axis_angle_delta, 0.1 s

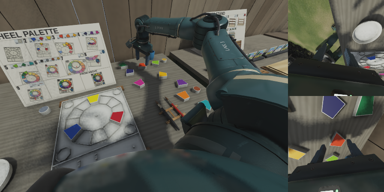R 590 -440 58, 16 -10 -98, 98 15 14, 68. L 286 326 156, -32 -20 -93, 73 -68 -10, 58. Base. Head -39 46. Camera 92 -51 385, 54 -44 -72, -63 -78 0

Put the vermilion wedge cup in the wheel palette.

right position: 0.3 -0.2 -0.1; rotation: 0.25 0.14 -0.96 9.3
left position: 0.0 0.0 0.0
base: 0.0 0.0 0.0
head: 0.1 0.0
